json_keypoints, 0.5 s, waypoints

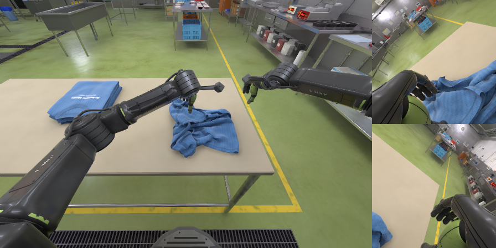R 660 -293 945, 18 0 -98, 98 0 18, 51, tips 15 14 124, 21 80 125, 4 80 125, -13 80 122, -28 83 110. L 605 -20 940, 15 1 -99, -99 1 -15, 53, tips 15 -11 125, 21 -79 125, 4 -80 125, -12 -79 122, -27 -81 109. Base. Head 0 46. Camera 105 -2 1334, 69 0 -72, 0 -100 0
{"right": {"points": [638.4, -292.7, 1063.4, 625.3, -292.7, 938.9, 695.4, -292.5, 951.9], "thumb": [15.1, 13.9, 124.1], "index": [21.3, 80.1, 125.2], "middle": [3.9, 80.4, 125.3], "ring": [-12.7, 80.5, 121.9], "little": [-27.9, 83.1, 109.5]}, "left": {"points": [587.6, -20.5, 1059.2, 568.9, -19.6, 935.1, 641.4, -20.0, 945.9], "thumb": [15.3, -11.0, 124.6], "index": [20.8, -78.6, 125.4], "middle": [4.3, -80.0, 125.3], "ring": [-12.3, -79.3, 121.5], "little": [-27.3, -80.9, 109.2]}, "base": [0.0, 0.0, 0.000], "head": [-0.001, 0.801]}

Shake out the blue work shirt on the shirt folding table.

{"right": {"points": [638.7, -292.4, 1062.7, 625.2, -292.2, 938.3, 694.7, -292.8, 950.8], "thumb": [15.2, 14.2, 124.1], "index": [21.3, 79.5, 125.3], "middle": [3.9, 79.6, 125.3], "ring": [-12.7, 80.1, 121.9], "little": [-27.8, 82.8, 109.5]}, "left": {"points": [587.7, -35.2, 1048.4, 576.5, -34.3, 924.4, 642.0, -34.7, 936.4], "thumb": [15.3, -16.2, 124.6], "index": [20.9, -78.2, 125.4], "middle": [4.3, -77.1, 125.3], "ring": [-12.3, -78.9, 121.5]}, "base": [0.1, -0.1, 0.000]}
